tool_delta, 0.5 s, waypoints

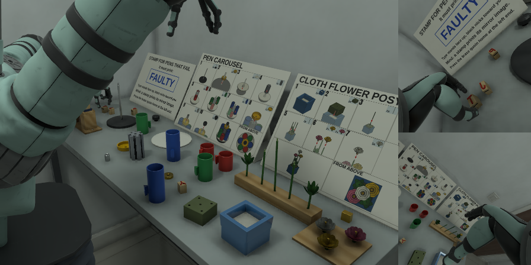R -14 98 768, 0 100 0, 87 0 49, 81, tips 13 -10 103, 18 89 104, 3 89 105. L -412 495 1479, 0 100 0, -63 0 -77, 24, tips 13 -14 104, 13 -65 106, 5 -36 62. Base. Camera 530, 0 39 92, 100 1 0

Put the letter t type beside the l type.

R499500500500500500500 L500500513500499502499t500501500i500500500m500500500 B500500500
